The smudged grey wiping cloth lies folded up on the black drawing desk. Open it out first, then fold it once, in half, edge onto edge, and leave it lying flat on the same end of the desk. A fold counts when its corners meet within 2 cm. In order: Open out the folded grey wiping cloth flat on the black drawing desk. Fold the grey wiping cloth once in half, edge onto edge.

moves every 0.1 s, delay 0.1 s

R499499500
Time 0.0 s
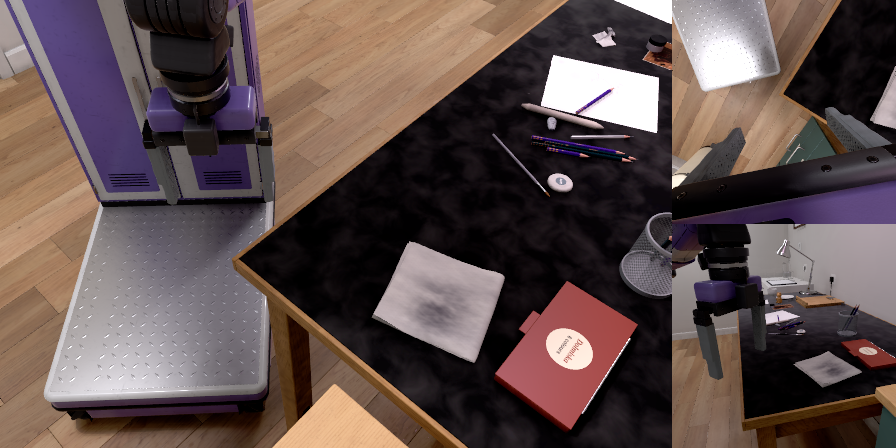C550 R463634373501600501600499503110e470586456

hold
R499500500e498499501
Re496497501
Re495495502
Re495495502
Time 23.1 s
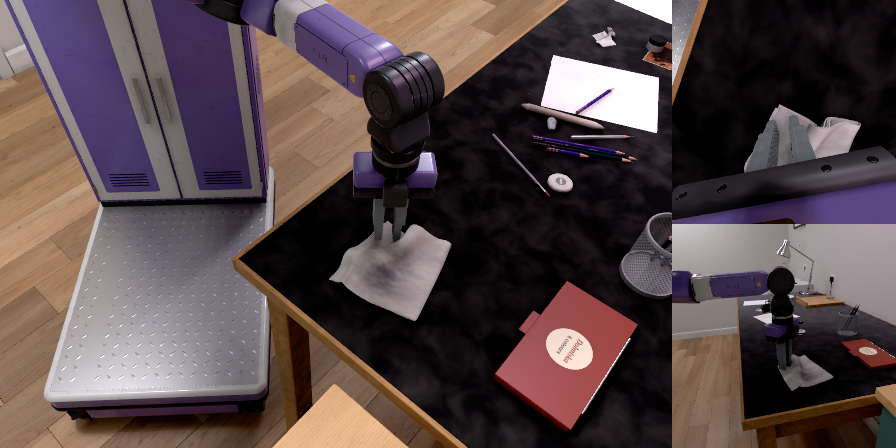C550 R520672388503600501600498498016e461601451

R487500515500492500500
R484501522500490500500
R485501528500490500500
R491501534500493501500
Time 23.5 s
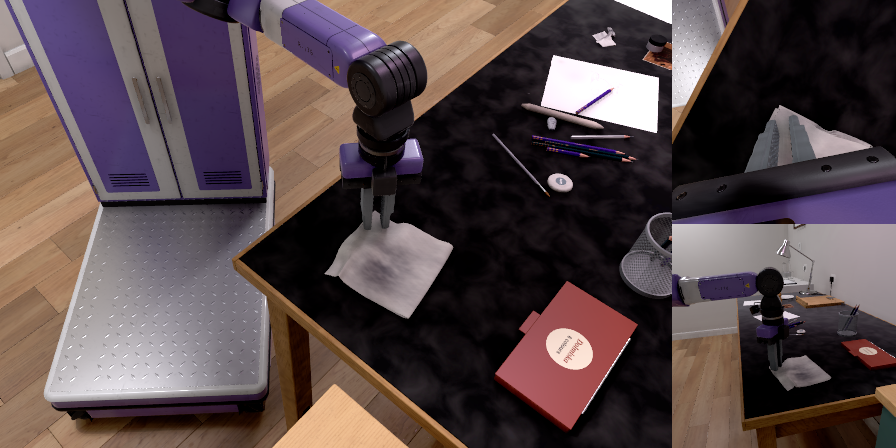C550 R516672393503600501600497508016e455603456

R499501539
R506501543501501500500
R511501545501503500500
R515501546501504500500
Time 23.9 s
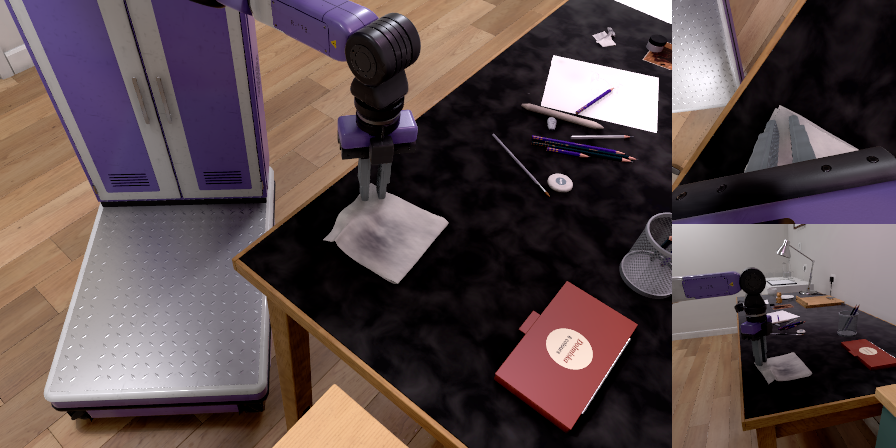C550 R515672409502600501599497513016e448602464

R514501543500504500500
R512500535500503500500
R508500525501502500500
R504501514
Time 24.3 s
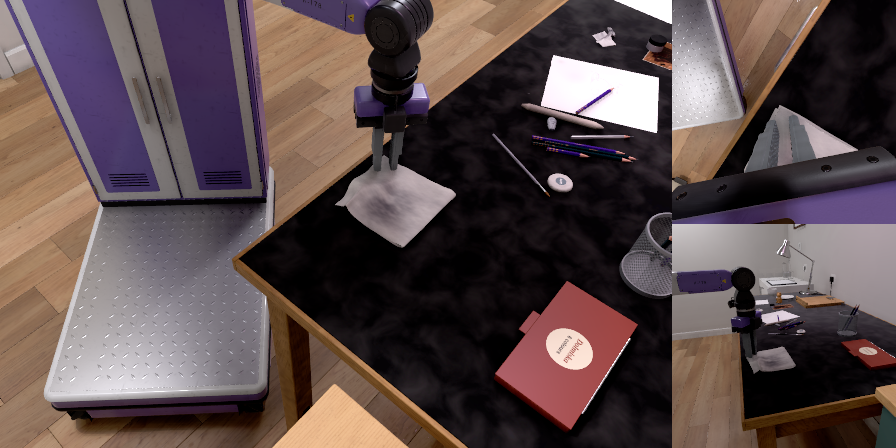C550 R522672427502600500600498507016e446598469

hold
R499500502
hold
R499496500500500500508
R498487499
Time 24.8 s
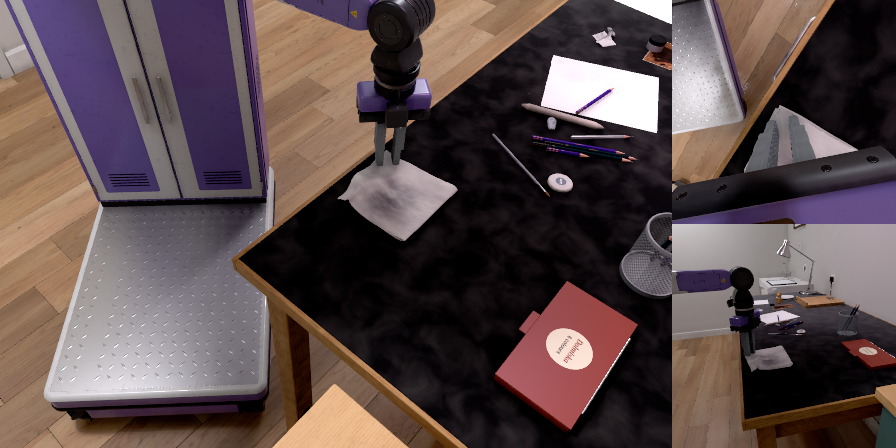C550 R523672429502600501600498506016e446597469

R496480497500502500500
R493480493501509500500
R490484489501515500500
R488488486500517500500
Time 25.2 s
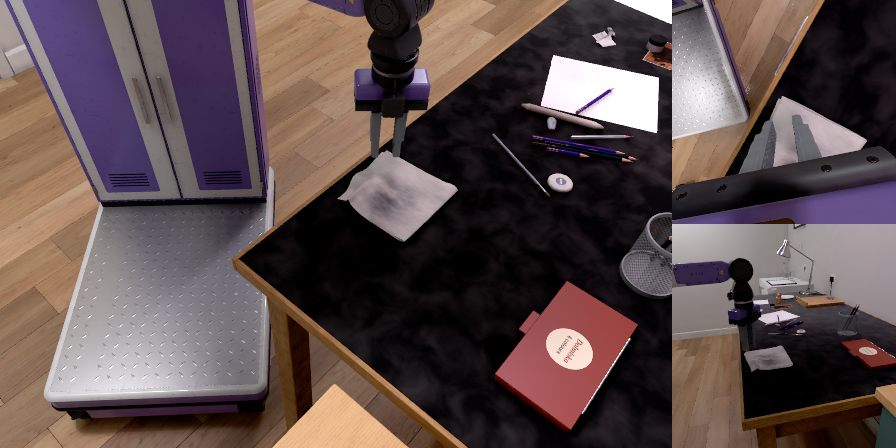C550 R521665427502600502600498497024e446594471

R486491484500518501500
R484494481500519501500
R483496480500518500500
R482498480500518500500
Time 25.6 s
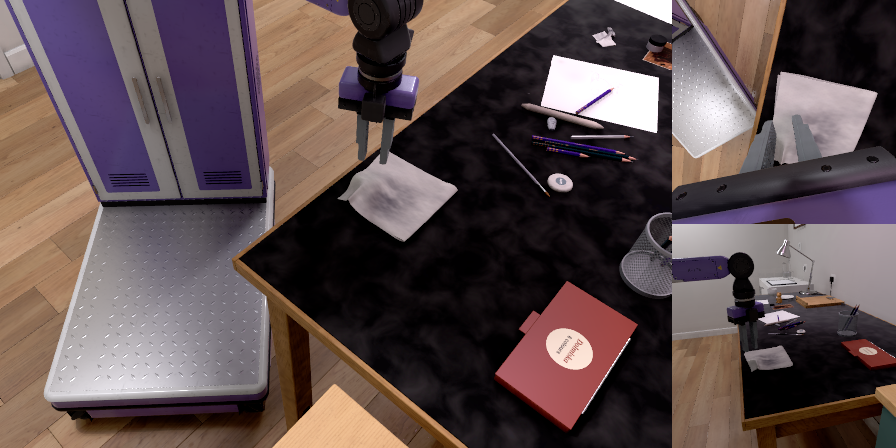C550 R514662419502600501595498470024e447591472

R482500481500518501500
R480502481500518501500
R481503484500516500500
R489502491500509500500
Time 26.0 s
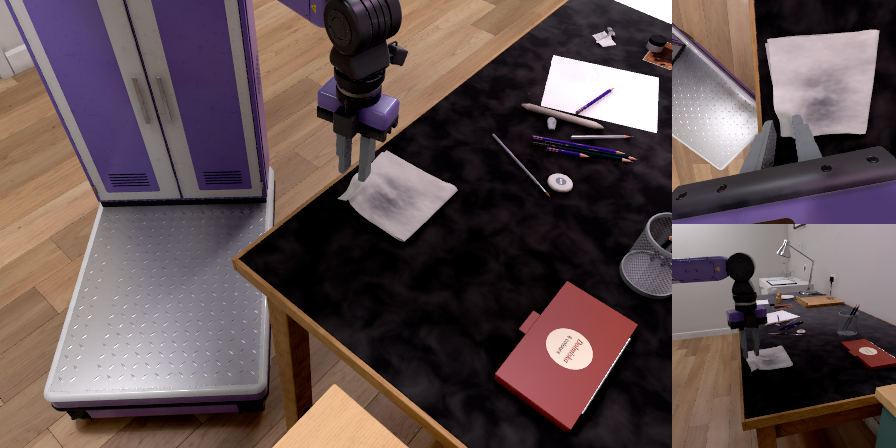C550 R506662411502600501584499445024e447591472

hold
hold
R499498500499500500500
hold
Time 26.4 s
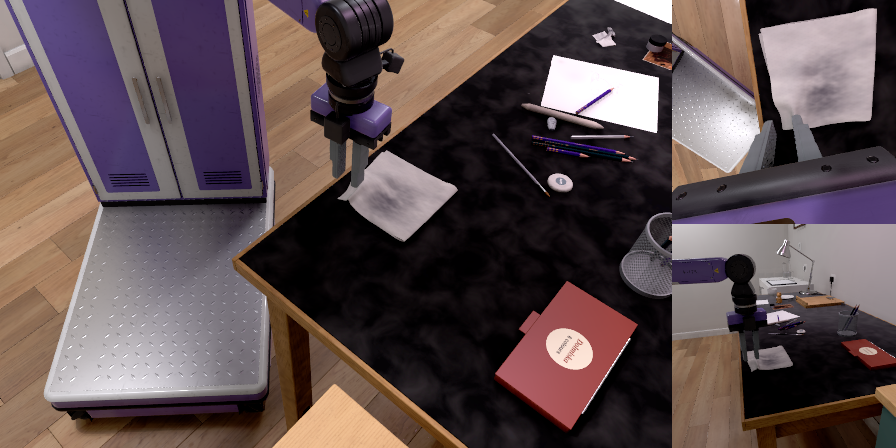C550 R504663410502600501581499441024e447591472

hold
R508502493500502500493
R515505487500505500500
R515510487500508500500
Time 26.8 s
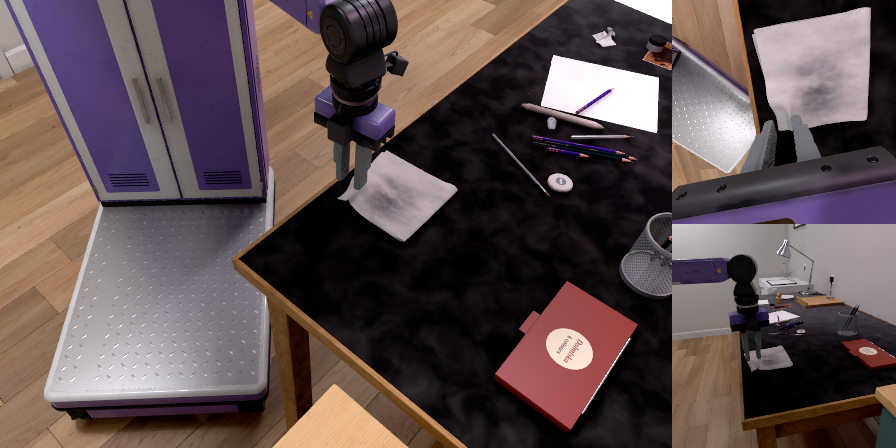C550 R507664408502600500579499439017e448591472

R511514491500509500500
R506515495
R502514498500502499500
R499508499
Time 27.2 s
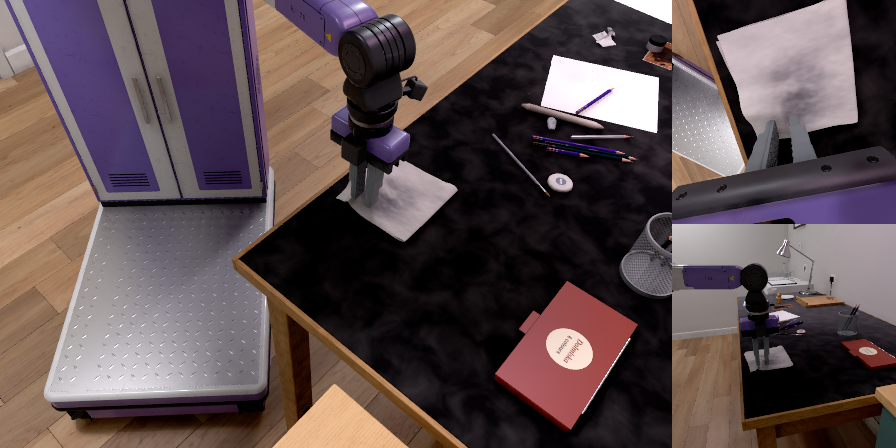C550 R511670404501600500573499432017e453592467

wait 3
R499500500
hold
R499500500
R499500500500500500506
R499500501
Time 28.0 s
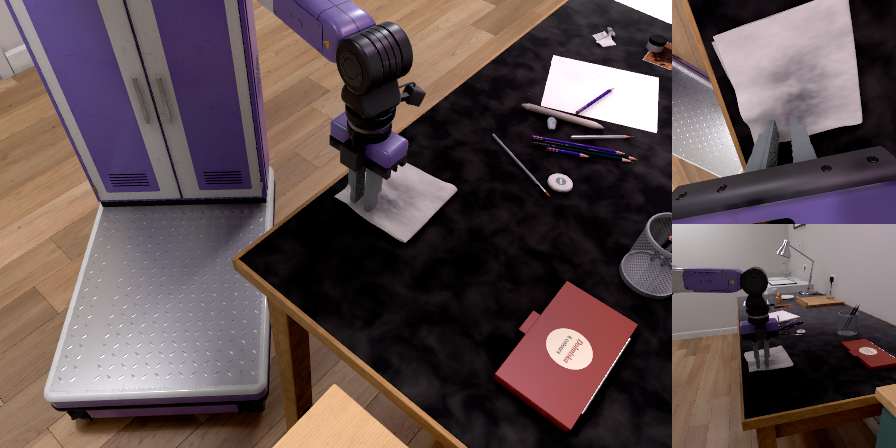C550 R511672404502600500573499432017e453593466

hold
R498500501
hold
hold
